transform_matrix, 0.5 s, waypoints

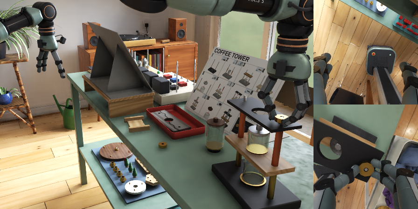R 383 -682 245, -1 0 -100, -9 -100 0, 19, tips 0 -19 145, 12 18 146, -12 16 146. L 389 238 194, 0 0 -100, 0 -100 0, 126, tips 0 75 145, 12 -74 147, -12 -74 147. Base. Camera -304 -889 525, 72 60 -36, 64 -77 0
right matrix: 0.996 -0.094 -0.007 0.383 -0.094 -0.996 -0.004 -0.682 -0.007 0.004 -1.000 0.245; gripper: 0.019; thumb: 0.000 -0.019 0.145; index: 0.012 0.018 0.146; middle: -0.012 0.016 0.146
left matrix: 1.000 0.000 -0.002 0.389 0.000 -1.000 0.002 0.238 -0.002 -0.002 -1.000 0.194; gripper: 0.126; thumb: 0.000 0.075 0.145; index: 0.012 -0.074 0.147; middle: -0.012 -0.074 0.147
base: 0.000 0.000 0.000

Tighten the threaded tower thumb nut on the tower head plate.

right matrix: 0.372 -0.928 0.000 0.385 -0.928 -0.372 0.000 -0.682 0.000 0.000 -1.000 0.245; gripper: 0.005; thumb: 0.000 0.002 0.136; index: 0.012 0.004 0.140; middle: -0.012 0.001 0.140
left matrix: 1.000 0.000 -0.001 0.389 0.000 -1.000 0.003 0.239 -0.001 -0.003 -1.000 0.193
